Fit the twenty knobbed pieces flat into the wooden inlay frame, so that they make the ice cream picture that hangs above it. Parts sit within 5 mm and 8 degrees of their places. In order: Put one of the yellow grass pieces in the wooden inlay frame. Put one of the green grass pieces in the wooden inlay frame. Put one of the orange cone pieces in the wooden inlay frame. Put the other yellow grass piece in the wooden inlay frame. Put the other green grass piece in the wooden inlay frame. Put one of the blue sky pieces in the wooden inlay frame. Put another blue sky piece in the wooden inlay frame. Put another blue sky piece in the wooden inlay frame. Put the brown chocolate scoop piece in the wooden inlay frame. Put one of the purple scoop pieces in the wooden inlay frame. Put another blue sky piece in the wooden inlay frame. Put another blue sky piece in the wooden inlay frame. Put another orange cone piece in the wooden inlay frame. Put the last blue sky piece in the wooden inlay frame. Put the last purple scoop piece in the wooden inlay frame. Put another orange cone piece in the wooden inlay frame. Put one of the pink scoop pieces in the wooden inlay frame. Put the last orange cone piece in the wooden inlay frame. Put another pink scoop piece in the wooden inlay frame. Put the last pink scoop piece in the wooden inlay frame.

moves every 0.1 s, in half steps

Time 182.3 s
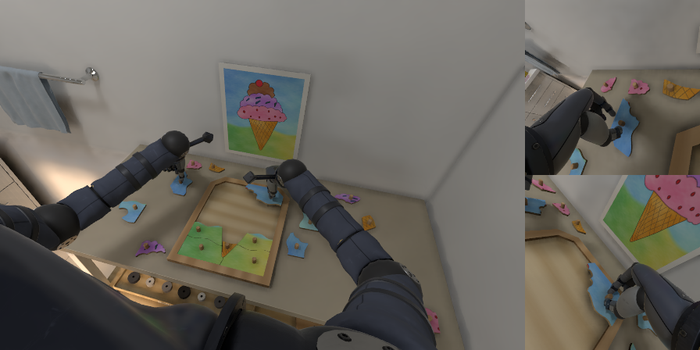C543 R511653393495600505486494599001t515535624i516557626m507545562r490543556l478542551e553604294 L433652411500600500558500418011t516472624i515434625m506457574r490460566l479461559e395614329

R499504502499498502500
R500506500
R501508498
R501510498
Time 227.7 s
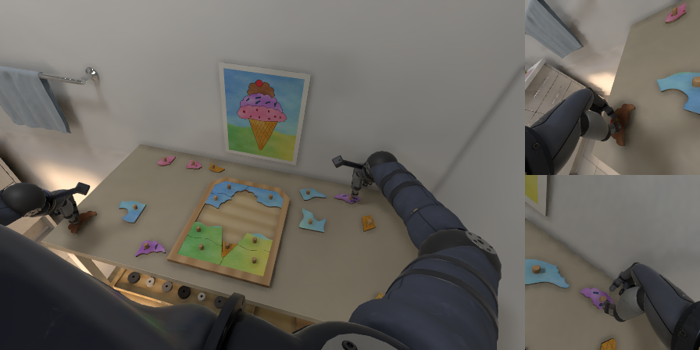C543 R579652396500600499525501597011t515528624i515566625m507544574r490540566l478539559e571584295 L367657368500600500543500410000t515463625i516441626m507456564r490459557l478459551e332592280

L500490500
L500496500r500498499
hold
hold
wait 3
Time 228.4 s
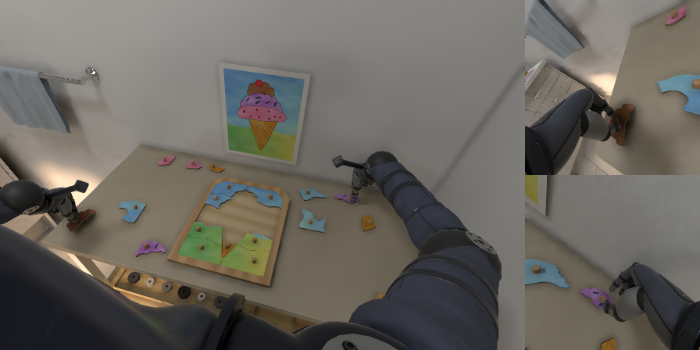C543 R579652396500600499525500597011t515528624i515566625m507544574r490540566l478539559e571584295 L367656368500600500543500410000t515463625i516441626m507455563r490457556l478458551e332592280

L500484500
L502470501
L515462503500504500500
L533460508500510500500e493484524
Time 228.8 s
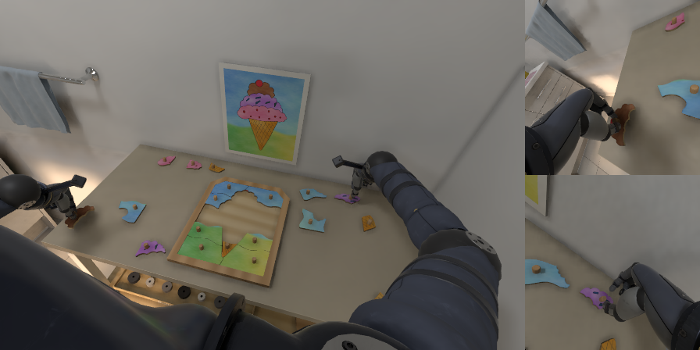C543 R579652396500600499525500597011t515528624i515566625m507544574r490540566l478539559e571584295 L368651368500600500542500409000t515463625i516441626m507455563r490457556l478458551e330590281

L559472516500520500500
L582490521500528500500
R500502500 L591498522500530500500t502489497
L591500522500530500500
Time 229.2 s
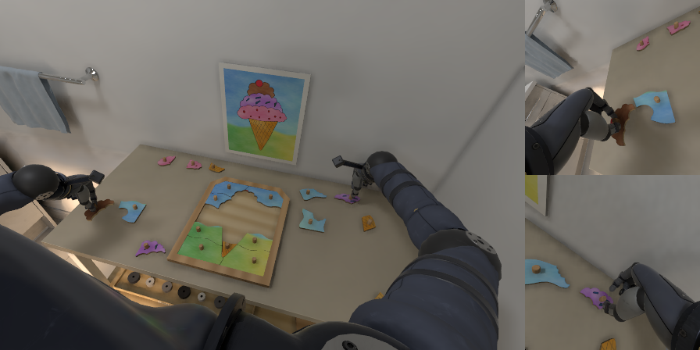C543 R579652396500600499525501597011t515528624i515566625m507544574r490540566l478539559e571584295 L384647372500600500524500403000t515463625i516441626m507455563r490457556l478458551e334593290

L590500520501530498500
L590500520501532498500
L589500521499532497500
L589498521499530497500
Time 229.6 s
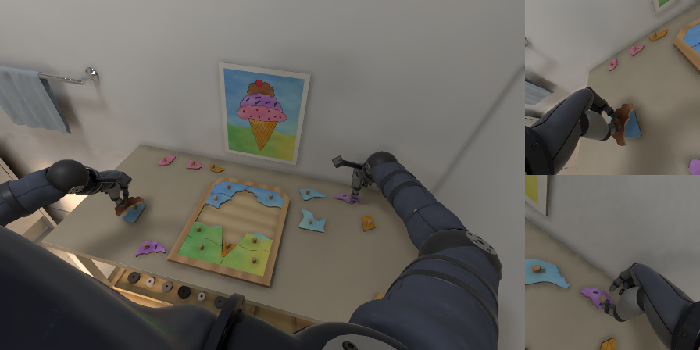C543 R579652396500600499525500597011t515528624i515566625m507544574r490540566l478539559e571584295 L405647377500600500500500400000t515463625i516442626m507455563r490457556l478458551e343602299

L589498521501530498500
L590500520501530498500
L589502521501530498500
L589500521501530498500
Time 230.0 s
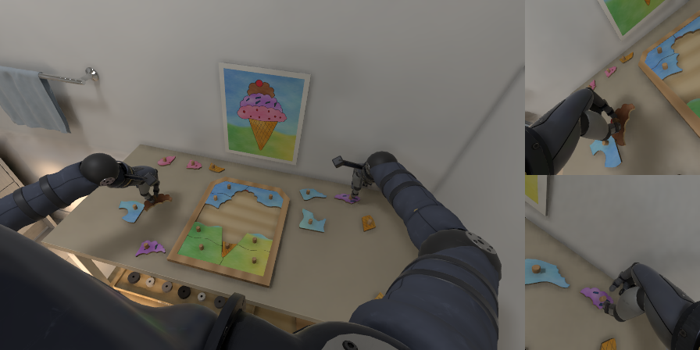C543 R579652396500600499525500597011t515528624i515566625m507544574r490540566l478539559e571584295 L425647381501600500477500403000t515463625i516442626m507455563r490457556l478458551e355609309

L589500521501530498500
L591500522501530498500
L591498522501530498500
L591498522501532498500
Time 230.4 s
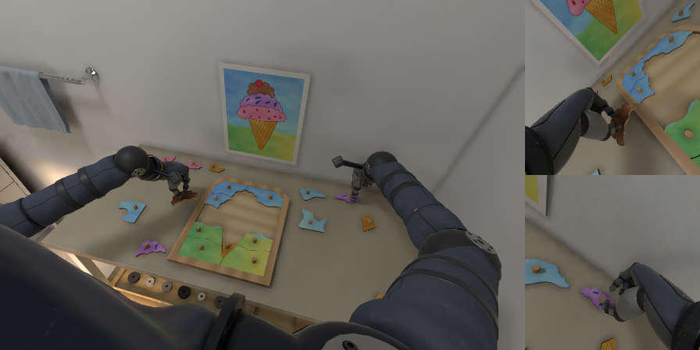C543 R579652396500600499525500597011t515528624i515566625m507544574r490540566l478539559e571584295 L445647386501600500455500411000t515463625i516442626m507455563r490457556l478458551e368612319

L589500521501530498500
L589500521501530498500
L589498518501530498500
L589498518501530498500
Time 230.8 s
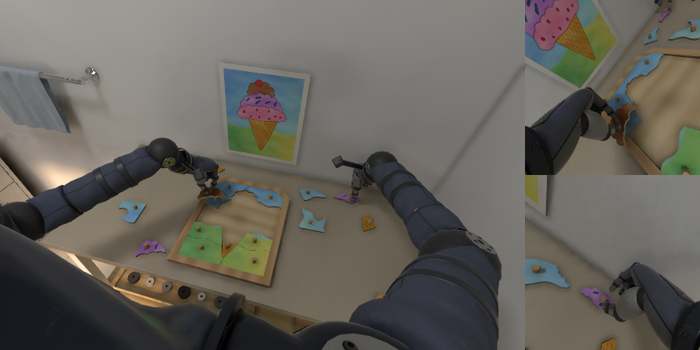C543 R579652396500600499525500597011t515528624i515566625m507544574r490540566l478539559e571584295 L465647391502600500436501424000t515463625i516442626m507455563r490457556l478458551e382611328

L590500520501530498500
L588502520501530498500
L577508518501526498500
L560516514503520499500
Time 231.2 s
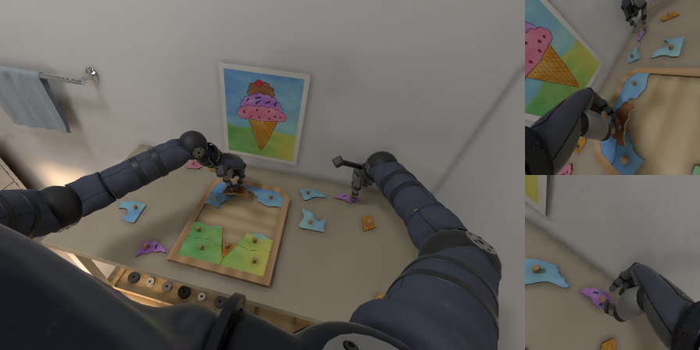C543 R579652396500600499525501597011t515528624i515566625m507544574r490540566l478539559e571584295 L484648395502600499420501440000t515463625i516442626m507455563r490457556l478458551e398607336

L533524508501512498500
L509528504
L497520501
hold
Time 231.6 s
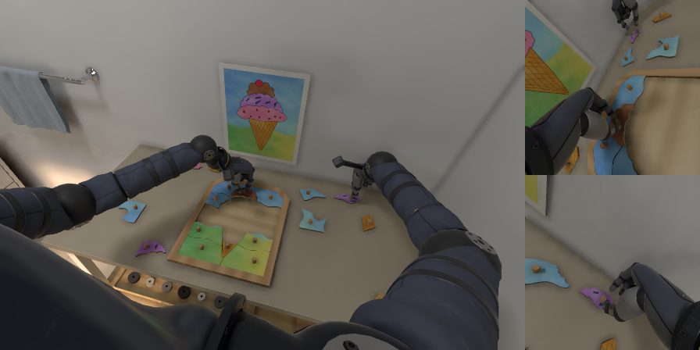C543 R579652396500600499525501597011t515528624i515566625m507544574r490540566l478539559e571584295 L488653396502600500417502444000t515463625i516442626m507455563r490457556l478458551e403607336

hold
hold
hold
hold
hold
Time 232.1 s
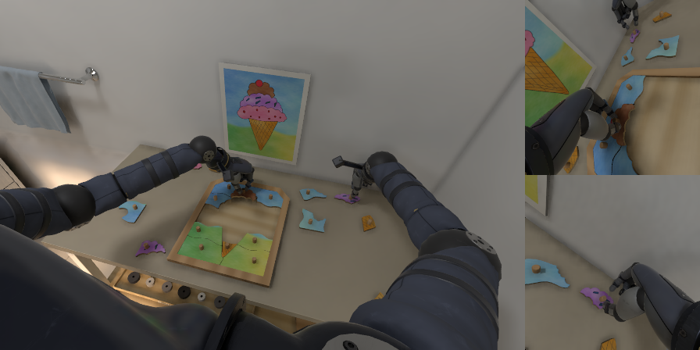C543 R579652396500600499525501597011t515528624i515566625m507544574r490540566l478539559e571584295 L488653396503600500417502444000t515463625i516442626m507455563r490457556l478458551e403607336

L503500499502502501500
L506500502
L506502502503502499500
L503502499503502499500
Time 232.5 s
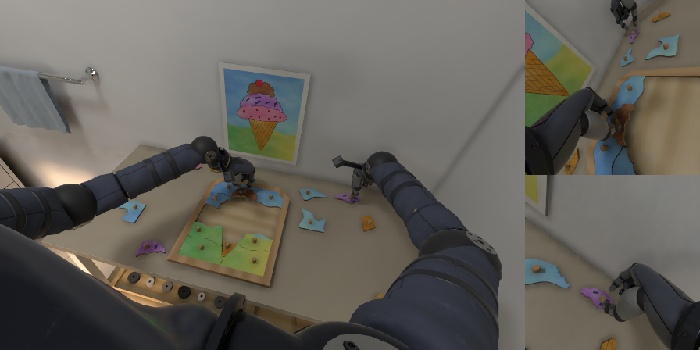C543 R579652396500600499525501597011t515528624i515566625m507544574r490540566l478539559e571584295 L489654397502600501416503445000t515463625i516442626m507455563r490457556l478458551e403607336

L500504500
L500504500
hold
hold
L500500500
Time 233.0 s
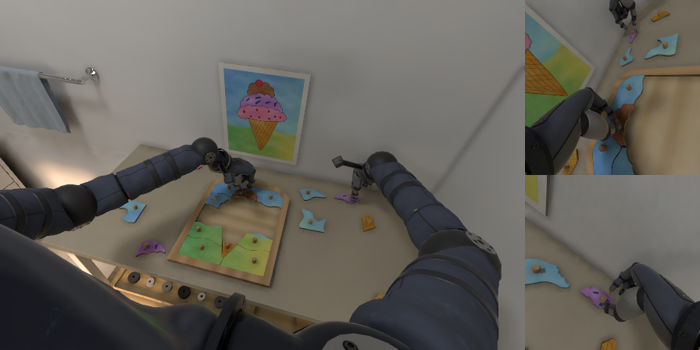C543 R579652396500600499525501597011t515528624i515566625m507544574r490540566l478539559e571584295 L489654397502600502416503446000t515463625i516442626m507455563r490457556l478458551e404607336

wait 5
L498500499
L498502499
L498506499
L500508500
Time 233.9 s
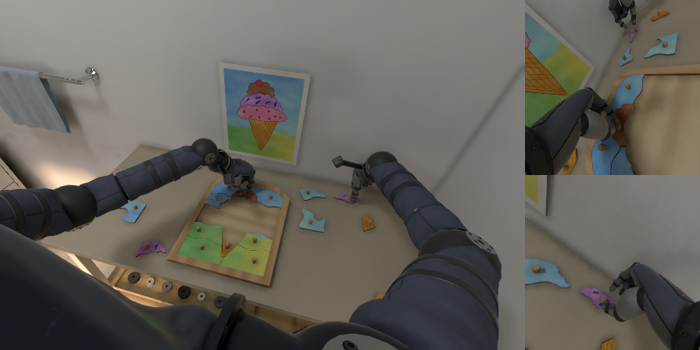C543 R579652396500600499525501597011t515528624i515566625m507544574r490540566l478539559e571584295 L489655396502600502416503446000t515463625i516442626m507455563r490457556l478458551e403607336

L500508500
L500506500
hold
hold
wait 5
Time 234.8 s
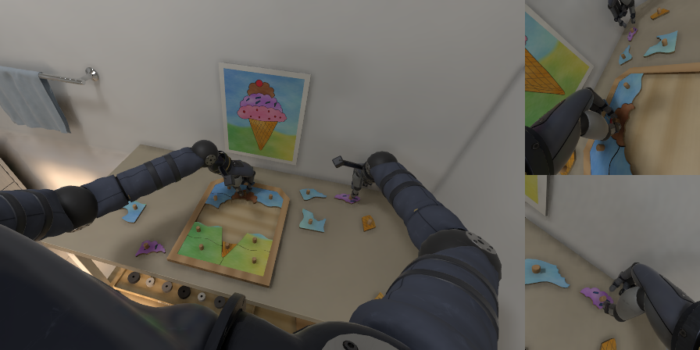C543 R579652396500600499525501597011t515528624i515566625m507544574r490540566l478539559e571584295 L489656397502600502416503446000t515463625i516442626m507455563r490457556l478458551e404607336

Lt501495498i500506498
Lt501500500i500501500
Lt500501500i500498500
Lt500502500i500497500
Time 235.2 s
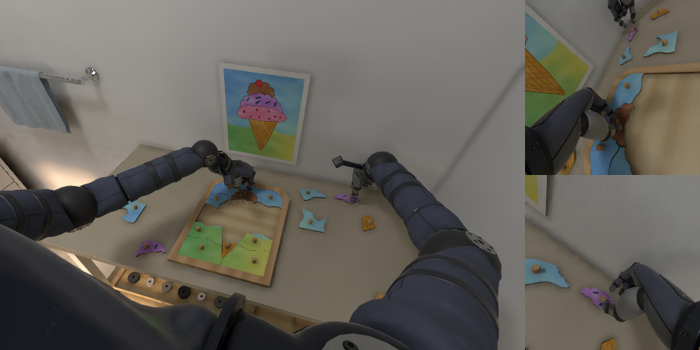C543 R579652396500600499525501597011t515528624i515566625m507544574r490540566l478539559e571584295 L489656397502600502416503446003t515465625i516440626m507455563r490457556l478458551e404607336

Lt500503500i500496500
Lt500508499i500493499m500500502r500501502l500501501
Li499495499m500501506r500504503l501503503
Lt500504499m500501504r500501505l501502505
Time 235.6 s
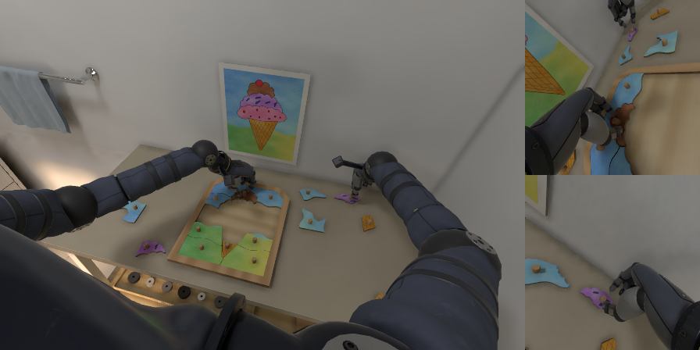C543 R579652396500600499525501597011t515528624i515566625m507544574r490540566l478539559e571584295 L489656397502600502416503446012t515472624i515434625m507456567r490459558l478460553e404607336

Li499500500m500501507r500501504
Lr500500507l500500503
Lm500500505r500501505l500499503
Ll500500503
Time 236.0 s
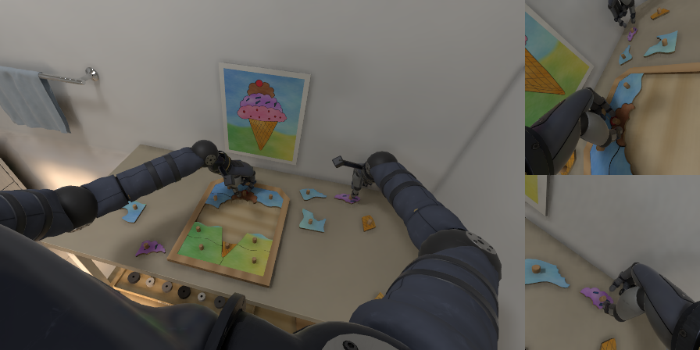C543 R579652396500600499525501597011t515528624i515566625m507544574r490540566l478539559e571584295 L489656397502600502416503446012t515472624i515434625m507456573r490460565l479460557e404607336

Lm499500502r500500502l500500502
Lr500500501
Ll500500501
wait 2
L501486498
L498472499
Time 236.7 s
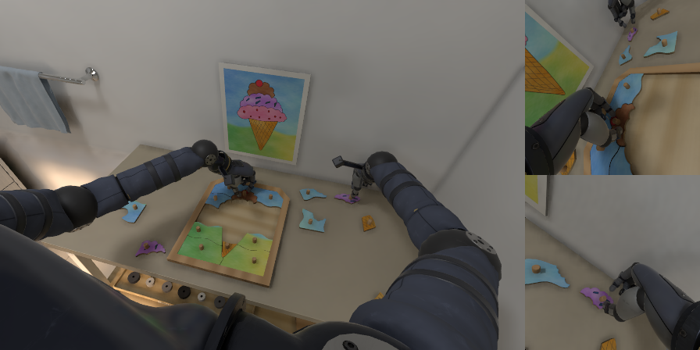C543 R579652396500600499525501597011t515528624i515566625m507544574r490540566l478539559e571584295 L489655396502600502416503446012t515472624i515434625m506456574r490460566l478461559e404607336

L493456500500496500500e485488512
L483450496500490500500
L462466492500480500500
L443486488497470501500
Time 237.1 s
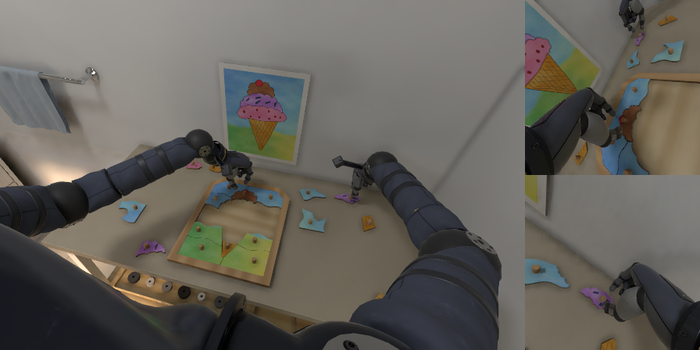C543 R579652396500600499525501597011t515528624i515566625m507544574r490540566l478539559e571584295 L485646396502600502421503439012t515472624i515434625m506456574r490460566l478461559e398606336

L436496488497466501500
L436498488500466500500
L437500489500466500500
L438502488499466502500
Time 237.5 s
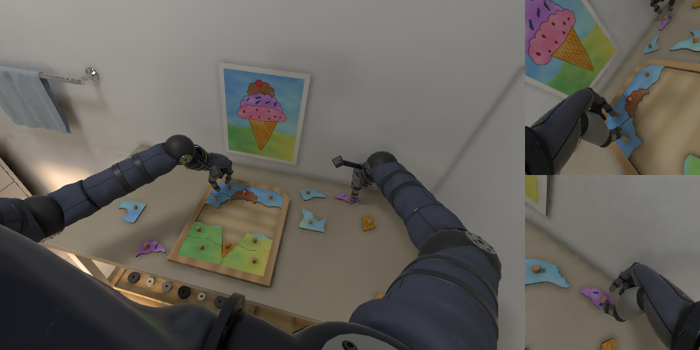C543 R579652396500600499525501597011t515528624i515566625m507544574r490540566l478539559e571584295 L471646393502600502440503420012t515472624i515434625m506456574r490460566l478461559e388611330

L437500487499464502500
L436500488500464500500
L437500489498466499500
L437500489497466501500
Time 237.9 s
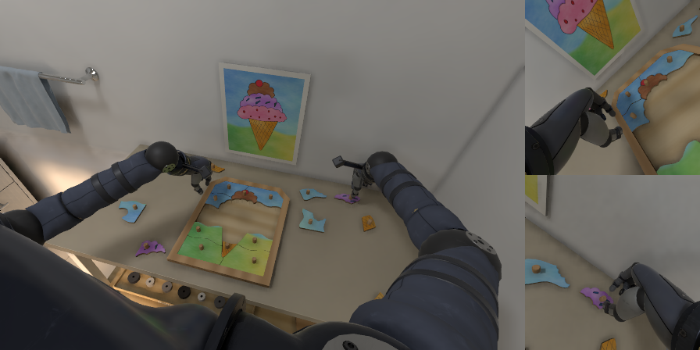C543 R579652396500600499525501597011t515528624i515566625m507544574r490540566l478539559e571584295 L457645391502600502463503407012t515472624i515434625m506456574r490460566l478461559e380614324

L437500489499466502500
L438500488499466502500
L437500487499464502500
L436500488499464502500e476502479
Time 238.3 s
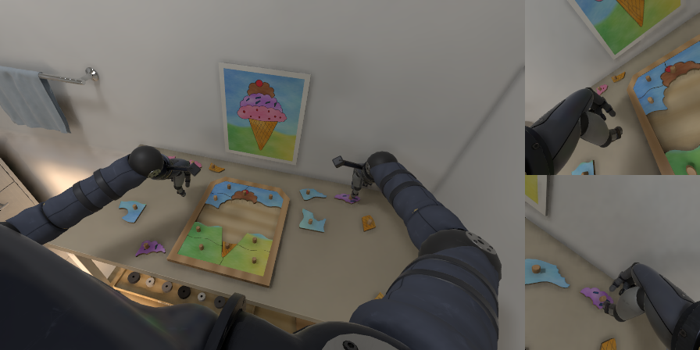C543 R579652396500600499525501597011t515528624i515566625m507544574r490540566l478539559e571584295 L443645388501600502490502401012t515472624i515434625m506456574r490460566l478461559e374616317

L437500489499466502500e475500481
L437500489499466502500e478502478
L438502488497466501500e481504478
L438502488497466501500e483502479
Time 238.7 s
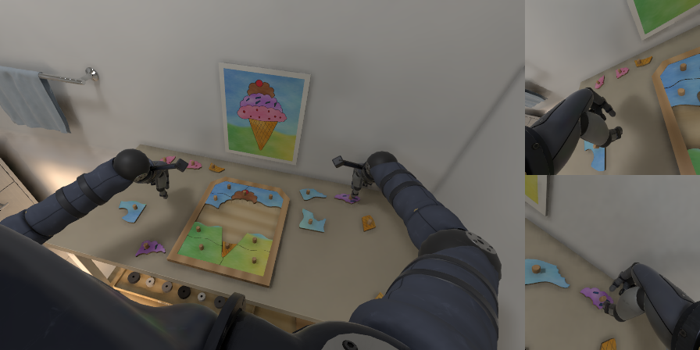C543 R579652396500600499525501597011t515528624i515566625m507544574r490540566l478539559e571584295 L429646385501600501516501401012t515472624i515434625m506456574r490460566l478461559e369616312

L438500488499464502500e484502480
L438500488499464502500
L438502488499466502500
L438504488499466502500
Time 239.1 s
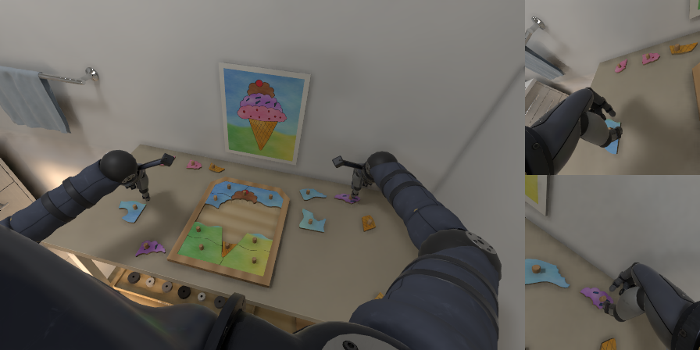C543 R579652396500600499525501597011t515528624i515566625m507544574r490540566l478539559e570584295 L415646383500600500542500409012t515472624i515434625m506456574r490460566l478461559e366617308

L446512491499470502500
L457520493500476500500
L474526495500486500500
L492528497
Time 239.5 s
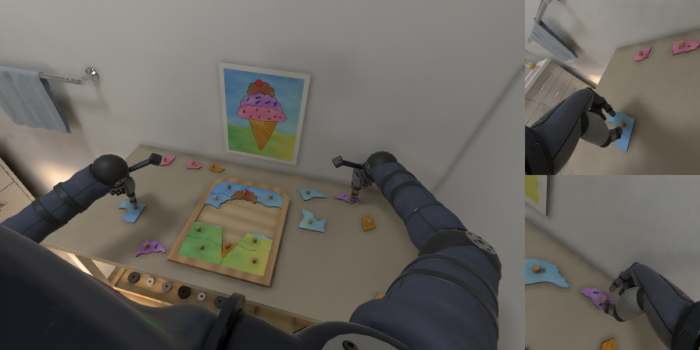C543 R579652396500600499525501597011t515528624i515566625m507544574r490540566l478539559e570584295 L405650381501600500558500418012t515472624i515434625m506456574r490460566l478461559e364617303

L500518500
hold
hold
L500500500
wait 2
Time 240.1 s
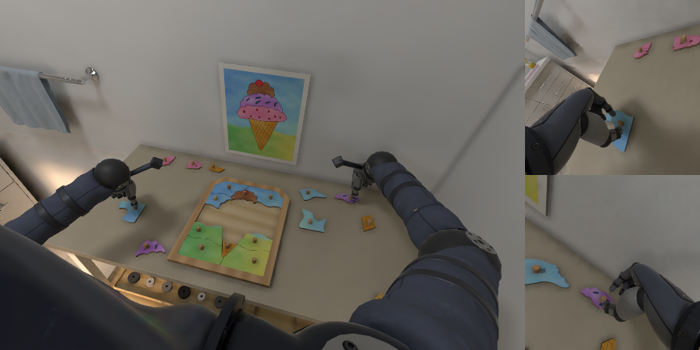C543 R579652396500600499525501597011t515528624i515566625m507544574r490540566l478539559e571584295 L405652381500600500558500418012t515472624i515434625m506456574r490460566l478461559e364618303

R500510500
R502522501
R499528502
R499524502
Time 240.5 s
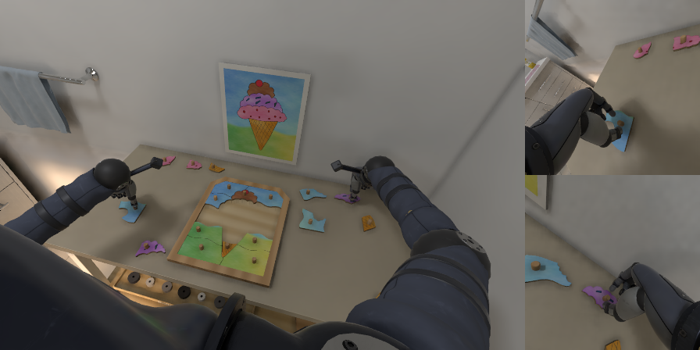C543 R579657397500600499525501597011t515528624i515566625m507544574r490540566l478539559e569585297 L405652381500600500558500418012t515472624i515434625m506456574r490460566l478461559e364618303

R500518500
R498512499
hold
hold
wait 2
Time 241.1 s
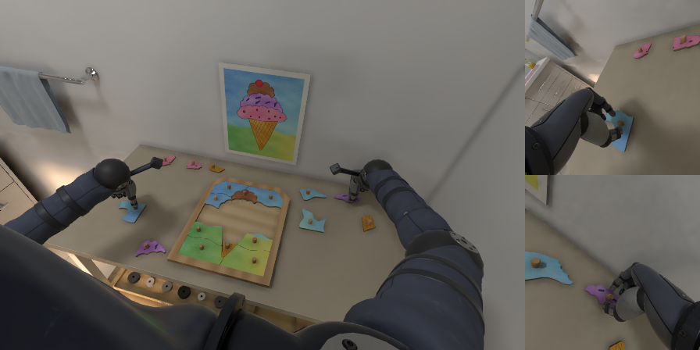C543 R579659397500600499525501597011t515528624i515566625m507544574r490540566l478539559e567587297 L405652381500600500558500418012t515472624i515434625m506456574r490460566l478461559e364618303

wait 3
R503500499
hold
R502500501
hold
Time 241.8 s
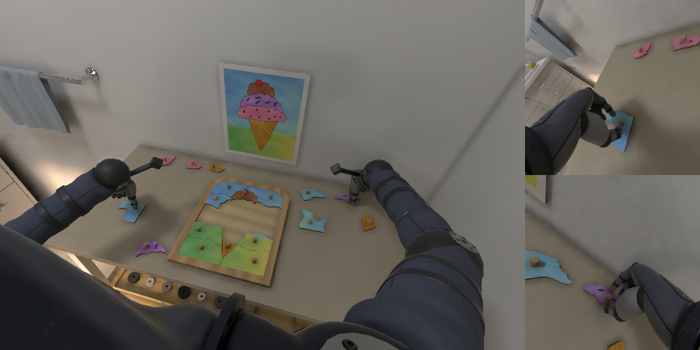C543 R579659397500600499525501597011t515528624i515566625m507544574r490540566l478539559e567587297 L405652381500600500558500418012t515472624i515434625m506456574r490460566l478461559e364618303

hold
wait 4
Rt500505500i500496500
hold
hold
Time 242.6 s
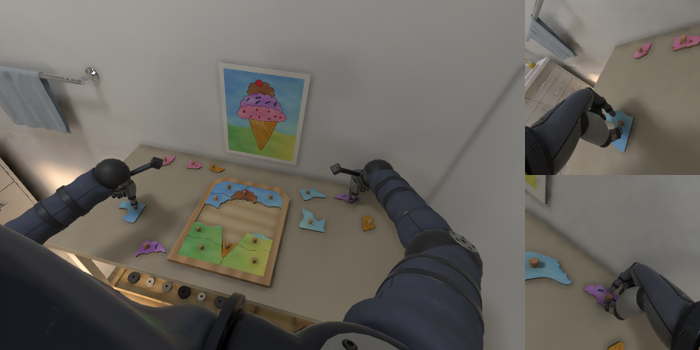C543 R579659397500600499525500597007t515531624i515563625m507544574r490540566l478539559e567586297 L405652381500600500558500418012t515472624i515434625m506456574r490460566l478461559e364618303

Rt500504500i500496500
Rt500504500i500496500
Rt500504500i500496500
Rt500502500
Rt500503499i500496499r500500499
